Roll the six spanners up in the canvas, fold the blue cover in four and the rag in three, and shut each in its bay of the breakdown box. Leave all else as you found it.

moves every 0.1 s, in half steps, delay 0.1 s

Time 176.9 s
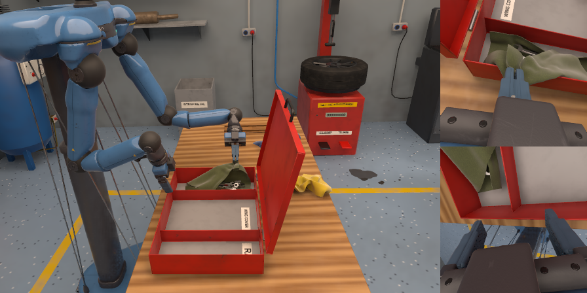C528 R444680527517591537498538407090e362652526 L509686569497562422400499503002e431649622

hold
L500500500
hold
hold
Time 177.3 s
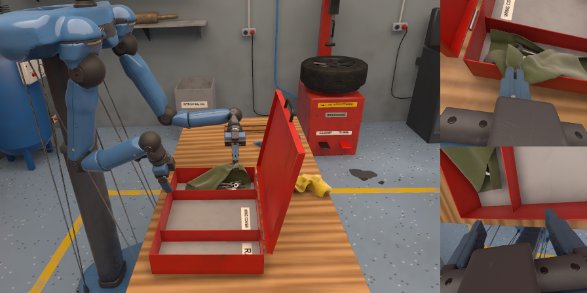C528 R444680527516591537498538407090e362652526 L509686569497562422400499503002e431649623

R518498516493500501500
R539496533487500500500
R557494544482500499500
R568492551478502497500
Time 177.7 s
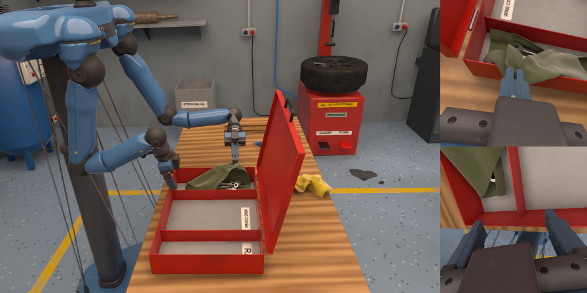C528 R452679533517594528498529404090e369655518 L509686569497562422400499503002e431649622

R569490556478502497500
R562492553480500498500
R549494543483500498500
R536496530489500499500
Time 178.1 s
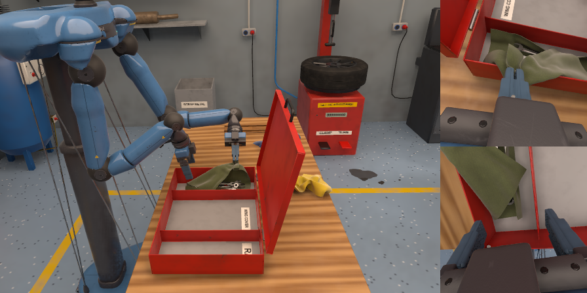C528 R465678544518597513498513401090e386657517 L509686569497562422400499503002e431649622

R519496515494500499500
R505498504
hold
hold
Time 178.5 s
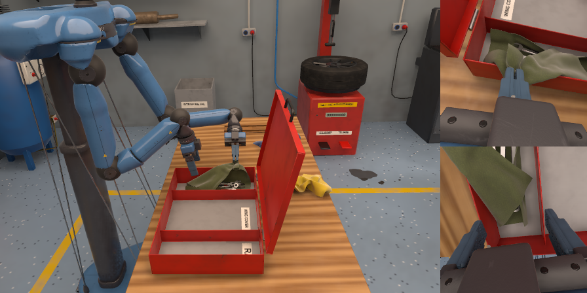C528 R468677546519598510498511401090e390657518 L509686569497562422400499503002e431649622

R509502498507498502497
R522506498515498503500
R532508498522498506500
R538510496525498506500
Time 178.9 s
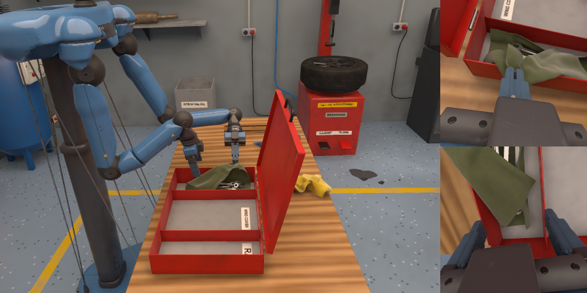C528 R472679546516597520499521402087e393657519 L509686569497562422400499503002e431649622

R543510497528496506497
R547508499531496507500
R549506498533496507497
R547506499532496508500
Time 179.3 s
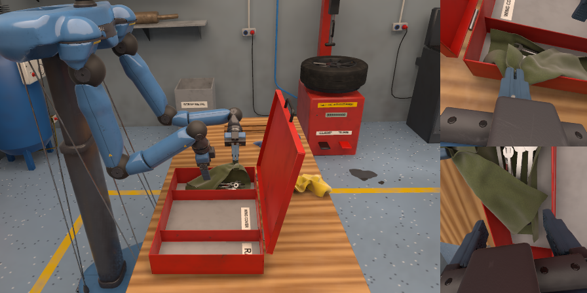C528 R481681546510591540500540408081e400657519 L509686569497562422400499503002e431649622

R542504498528498506497
R532502498524498504500
R524502499518498504497
R522502498514498505500
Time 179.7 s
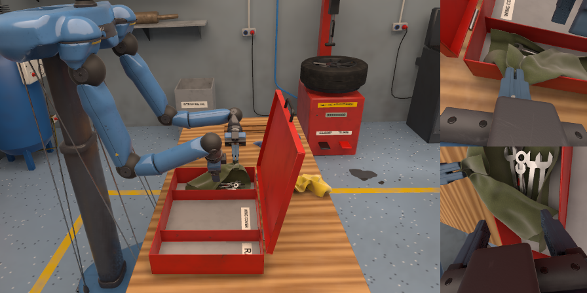C528 R489682545504581558499558419075e409655517 L509686569497562422400499503002e431649622

R513502500507500502497
hold
R498500501500500500497
hold
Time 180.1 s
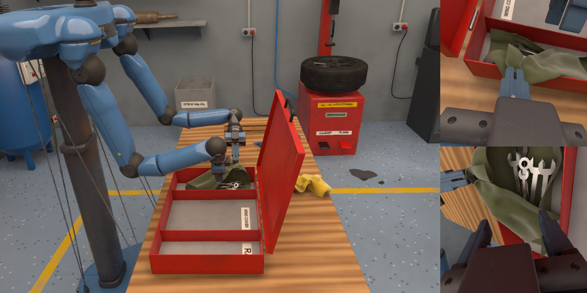C528 R492682545503578562498562422069e413654516 L509686569497562422400499503002e431649622

R500502500500500500497
R504508499
R508516501500500500497
R511524507
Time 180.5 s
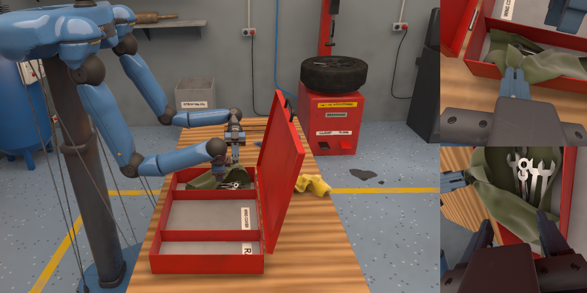C528 R492683545503578562498562422063e413654516 L509686569497562422400499503002e431649622

R509528511499500498497
R507532515
R506536518500500500497
R503536520
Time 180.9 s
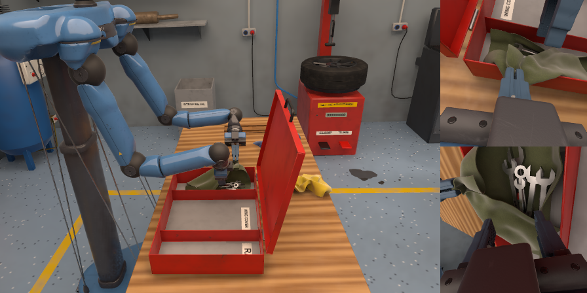C528 R494690548503579562499562421057e414654516 L509686569497562422400499503002e431649622

R502536522
R503526523
R502514522
R500504520
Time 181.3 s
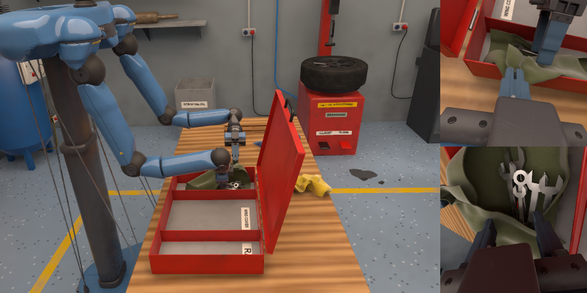C528 R495697553503578562499562422057e414654518 L509686569497562422400499503002e431649622

R498500517500500500497
R499500508
hold
hold
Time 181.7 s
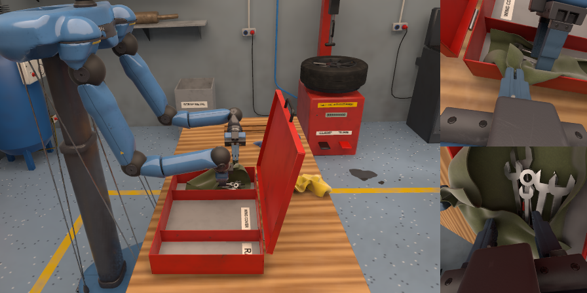C528 R495698556503579562499562421054e414654518 L509686569497562422400499503002e431649622

hold
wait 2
R498498501500500500505
hold
R500500500500500500494
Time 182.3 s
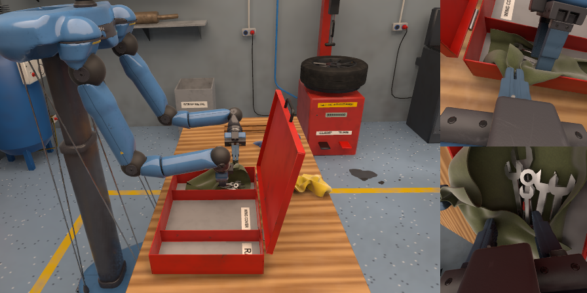C528 R495697556503578562499562422054e414654518 L509686569497562422400499503002e431649622

R500502497
R501502494500500500494
R499504493
R498504491500500500494
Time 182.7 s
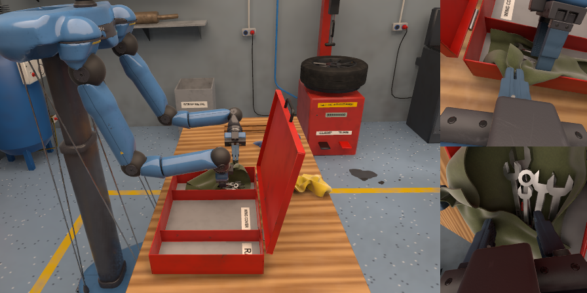C528 R495698555503578562499562422056e414654518 L509686569497562422400499503002e431649622

R498504491500500500494
R499506493
R499508493
R499506493
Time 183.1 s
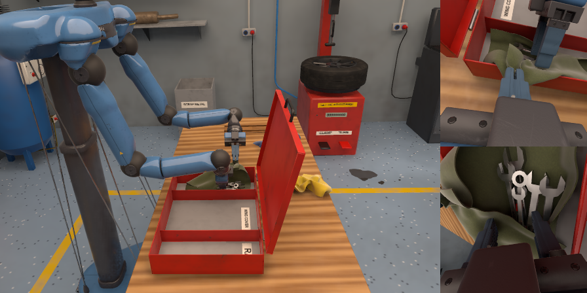C528 R495699553503578562499562422053e413654518 L509686569497562422400499503002e431649622

R499506493500502500494
R499506493
R498504494500500500494
R499502496
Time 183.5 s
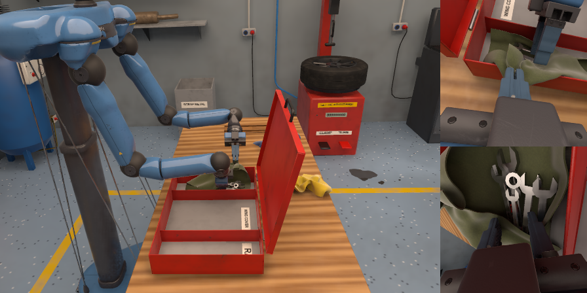C528 R495701551503578562498562422036e413654517 L509686569497562422400499503002e431649622

R499502498500500500494
hold
R500500500500500500494
hold
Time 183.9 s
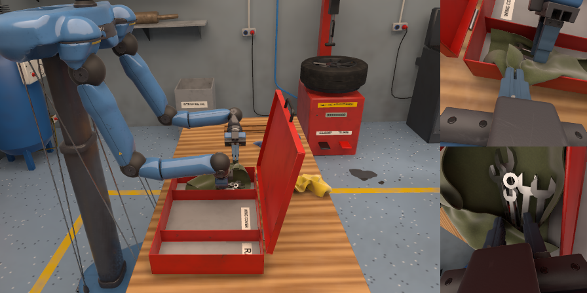C528 R494701551503578562498562422023e413654517 L509686569497562422400499503002e431649622

R500498500500500500494
hold
R498500501500500500494
hold
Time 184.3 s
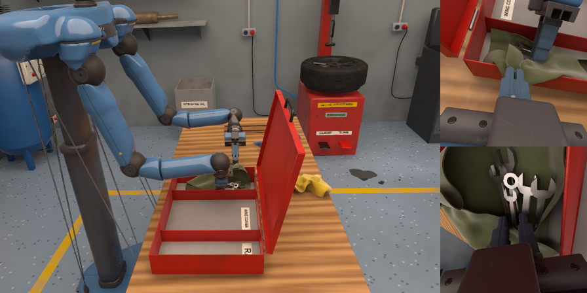C528 R495701551503578562498562422012e413654517 L509686569497562422400499503002e431649622

R500500503500500500496
hold
R500500500500500500497
hold
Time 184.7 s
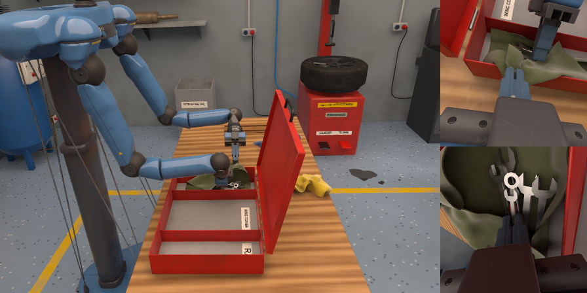C528 R494701551503578562498562422002e413654517 L509686569497562422400499503002e431649622

hold
hold
hold
R500498500500500500504
R498498501
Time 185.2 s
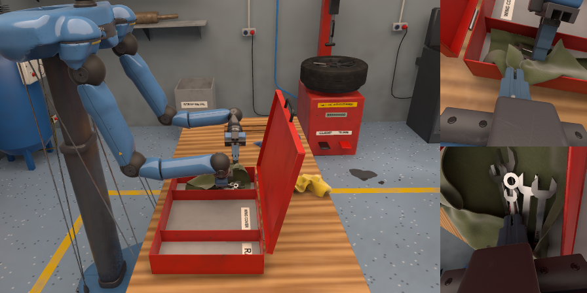C528 R494701551503578562498562422001e413654517 L509686569497562422400499503002e431649622

R496492501499500498500
R491482502496500498500
R490474503493502498500
R490472503493502498500
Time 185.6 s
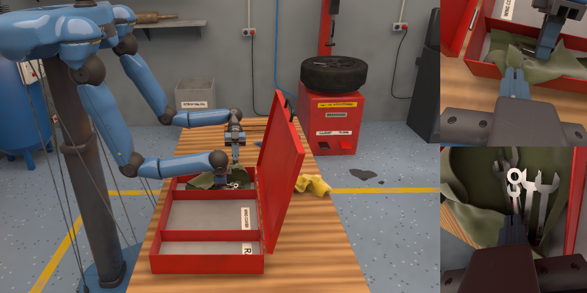C528 R493698551504580561498561420001e412655518 L509686569497562422400499503002e431649622

R484468505492502496500
R477464510491504495500
R477466513488504494500
R474468515485504494500
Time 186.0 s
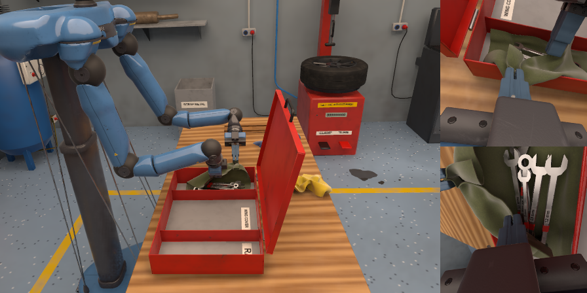C528 R489691553509583555498555416001e407656518 L509686569497562422400499503002e431649622

R474470518484506492500
R472470519483506491500
R473474521481504492500
R477478526479502493500
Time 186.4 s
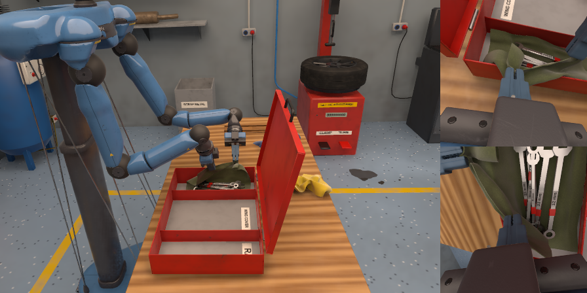C528 R483684558517590541498542409001e399657520 L509686569497562422400499503002e431649622

R479482529479502496500
R482486532479502496500
R485492537478500497500
R491498537478500502500
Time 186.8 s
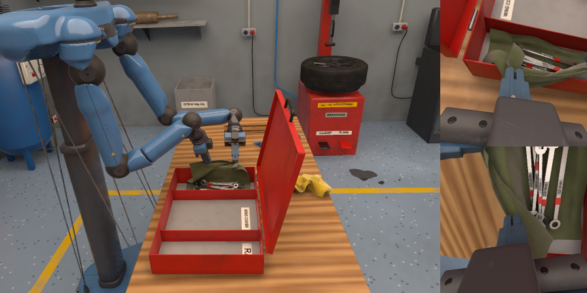C528 R479681565521595525498526403001e399657522 L509686569497562422400499503002e431649622

R495506539480500503500
R496512541481498505500
R497518535483498508500
R497524528485498509500
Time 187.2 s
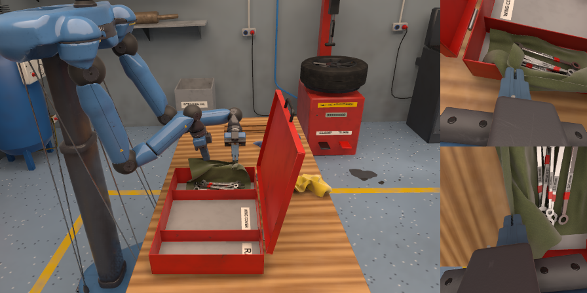C528 R478683572519597512498512401001e404656526 L509686569497562422400499503002e431649622

R498526520486498508500
R497526512491500507500
R496524508492500506500
R496520505494500505500
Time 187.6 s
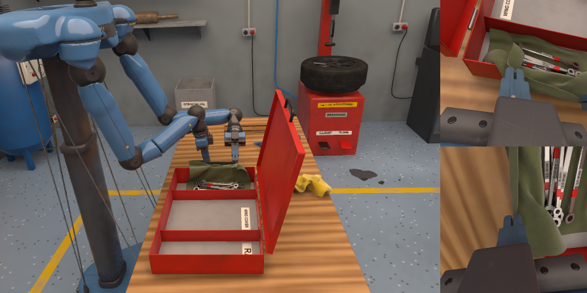C528 R478689577513599501498502400001e408654531 L509686569496562422400498503002e431649622

R497514502
hold
hold
hold
hold
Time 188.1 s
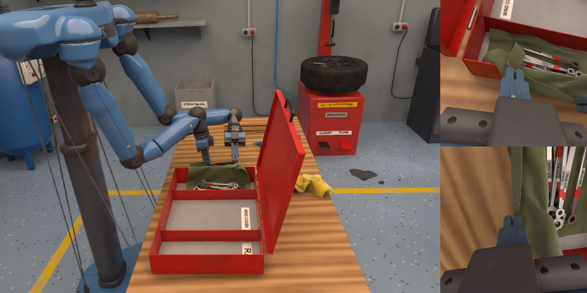C528 R478690577513599500498500400001e409654532 L508686569496562422400498504002e431649622

hold
hold
R497502500500500503514
R497500500500500503511
